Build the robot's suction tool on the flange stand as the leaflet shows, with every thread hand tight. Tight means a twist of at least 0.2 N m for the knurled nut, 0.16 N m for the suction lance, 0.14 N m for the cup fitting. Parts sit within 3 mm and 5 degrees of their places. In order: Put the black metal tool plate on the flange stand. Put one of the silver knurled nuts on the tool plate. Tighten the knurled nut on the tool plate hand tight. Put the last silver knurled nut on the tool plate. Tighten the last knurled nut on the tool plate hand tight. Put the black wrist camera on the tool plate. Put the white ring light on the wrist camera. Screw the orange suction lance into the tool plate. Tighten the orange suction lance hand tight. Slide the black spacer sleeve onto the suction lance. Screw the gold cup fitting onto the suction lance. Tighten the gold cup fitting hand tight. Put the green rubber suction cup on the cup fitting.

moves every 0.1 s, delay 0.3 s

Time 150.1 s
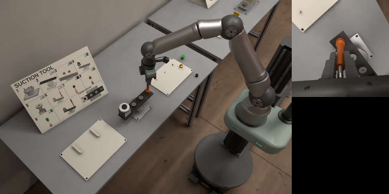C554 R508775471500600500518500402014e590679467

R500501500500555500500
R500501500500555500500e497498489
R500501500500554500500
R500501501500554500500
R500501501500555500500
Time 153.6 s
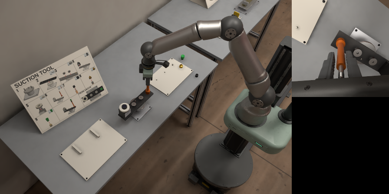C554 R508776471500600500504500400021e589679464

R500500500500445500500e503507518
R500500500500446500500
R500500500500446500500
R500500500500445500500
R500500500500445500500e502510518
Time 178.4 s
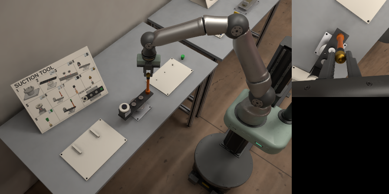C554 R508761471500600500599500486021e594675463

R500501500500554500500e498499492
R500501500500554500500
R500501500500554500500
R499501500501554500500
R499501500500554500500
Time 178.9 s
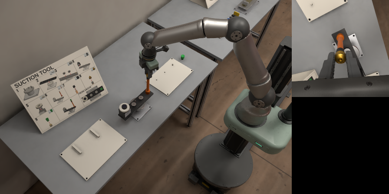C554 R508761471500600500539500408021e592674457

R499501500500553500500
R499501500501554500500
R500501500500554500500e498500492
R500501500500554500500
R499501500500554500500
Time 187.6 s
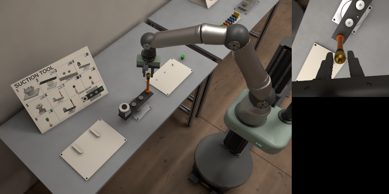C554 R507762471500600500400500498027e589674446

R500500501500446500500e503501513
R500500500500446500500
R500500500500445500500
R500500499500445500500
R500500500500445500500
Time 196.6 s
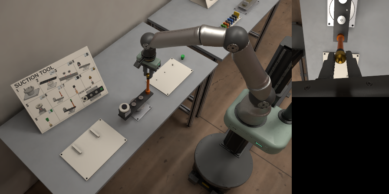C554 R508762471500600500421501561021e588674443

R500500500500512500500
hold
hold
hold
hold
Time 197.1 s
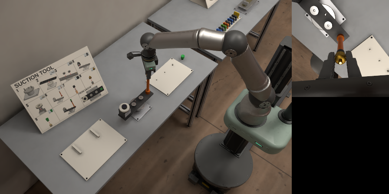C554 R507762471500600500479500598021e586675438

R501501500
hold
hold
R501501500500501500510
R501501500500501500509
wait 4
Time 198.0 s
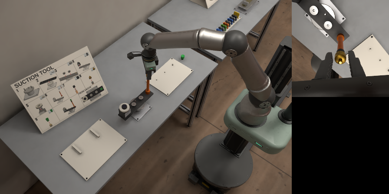C554 R508762471500600500480500598030e586675438

R500488501
R502476503500500501500
R511473514499503505500
R519478526498506509518
R526492535498508512500
R528506538499508513500
R528517538499508513500e527489514
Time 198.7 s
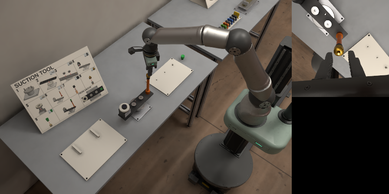C554 R509754474497600499482500598030e591672438

R527522537499508512500
R527525536499507511500
R526527535500507511500
R526528536501507512500
R526527536501507512500
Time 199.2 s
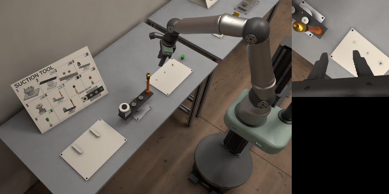C554 R524758494473596499497500600048e606665445

R526526536501508511500
R526527536501508511500
R526527536502507512500
R527526536502507512500
R527526536502507511500
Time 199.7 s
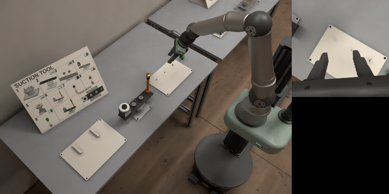C554 R539773513454588505511500599048e610665455

R526525537503507511500
R526524538504507512500e503518539
R528524538504507512500
R529523539504507511500
R526520536504507510500
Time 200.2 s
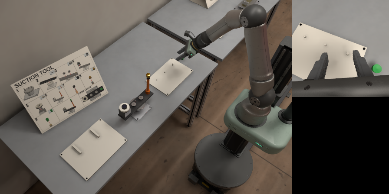C554 R554788533437576515524500597048e611671473

R517513522
R506504507501501502500
hold
hold
R495513502500501500500
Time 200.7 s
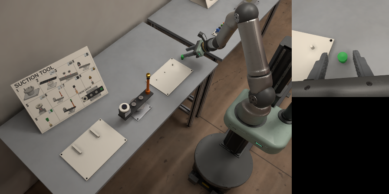C554 R567799551427563528535500594048e613682492

R491524504
R490524505
R492517503
R495511501
R497506501
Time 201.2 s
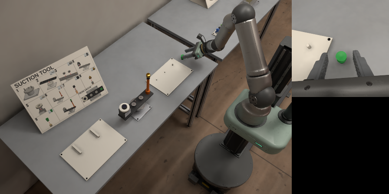C554 R565804552427562528536500593048e610686496

hold
R499501500
hold
R500500500
R500500500500500500469
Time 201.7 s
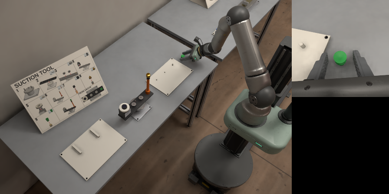C554 R563810553427562528536500593048e607691499

hold
R500500500
hold
R500498499
R498489497
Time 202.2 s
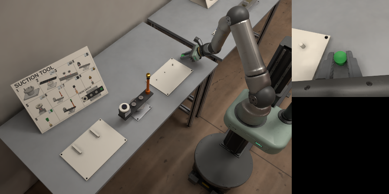C554 R563810553427562528536500593021e607691499

R495478493500499500500
R488471482500497500500
R480470471500496500500e506474472
R475469465500496500500
R476468465500496500500
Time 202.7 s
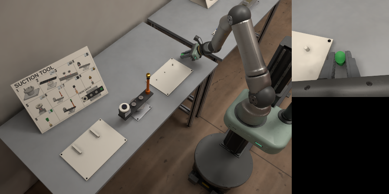C554 R562805552427562528536500593018e608687495

R476468465500495500500
R476469465500495500500
R476469465500495500500
R476469465500495500500
R476468465500495500500
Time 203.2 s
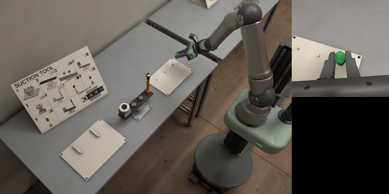C554 R549788534425562522528500596018e611673478

R475469465499496500500
R476469465499496500500
R476468465500495500500
R476468465500495500500
R476469464500495500500
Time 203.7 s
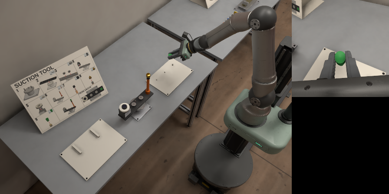C554 R536770515424562516520500598018e617664460

R475471464500495500500
R474473463500495500500
R473480460500495500500
R472488459500495500500
R471499458500495500500
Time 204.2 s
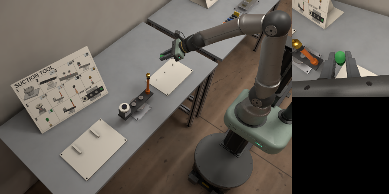C554 R523753495423563509511500599018e624660448

R473506461500495500500
R484506475
R495502492
R500500500
R500500501500499500497
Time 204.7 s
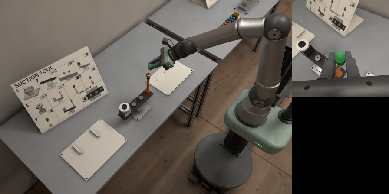C554 R507749473422563502502499600018e622660444

R500500500500499500506
hold
R500501500
R500503501500501501500
R500505501499501502500e499501506
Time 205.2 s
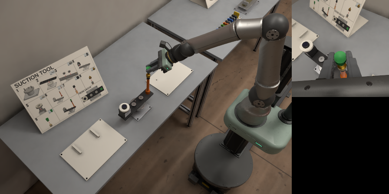C554 R506750471422563501500499600021e621660444

R500507501499500501500e497501506
R500508501e496501504
R500508498
R500507500
R500504500
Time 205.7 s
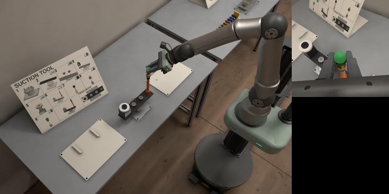C554 R506752472421562501501500600021e620661446

hold
hold
R500504500
R500506500
R500507500
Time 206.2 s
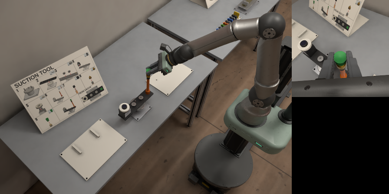C554 R506754472421561501501500600021e619661447

R500508500
R500509500
hold
hold
R500503501
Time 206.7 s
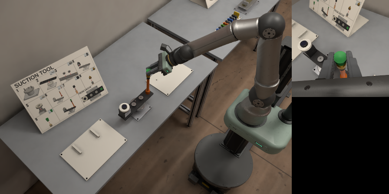C554 R506754471420561501501500600021e618661447

R500499501
R500498501
hold
hold
R500498500500500500523
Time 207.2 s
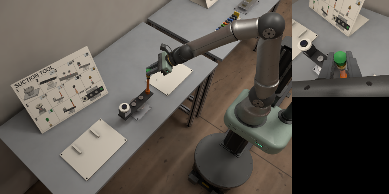C554 R506754471421562501501500600021e618661447

hold
hold
hold
R501499500
R505491500
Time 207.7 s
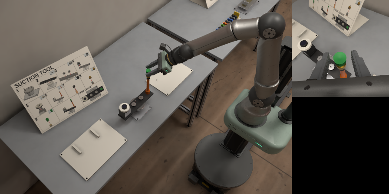C554 R506754472421562501501500600044e619661447

R510482500500500500540
R516476499500500500540
R521475498500500500540
R529479495500500500527
R536484492
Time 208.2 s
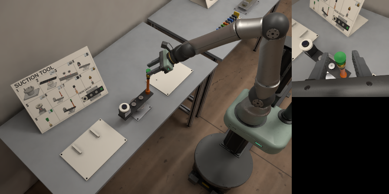C554 R508750472421562501501500600053e623660445

R535489491
R528493493
R515497497
R504499499
hold
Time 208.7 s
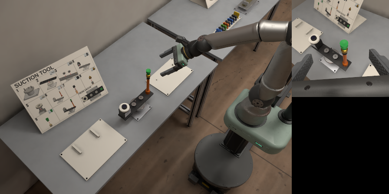C554 R524739468421562501501500600110e641658433

hold
hold
hold
hold
hold
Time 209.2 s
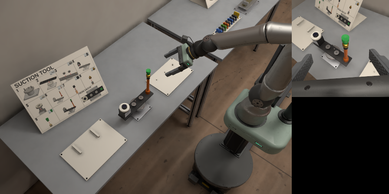C554 R528738467421562501501500600110e644658431

hold
hold
hold
hold
hold
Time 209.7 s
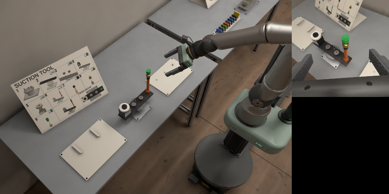C554 R528738467421562500501500600110e644658431

done
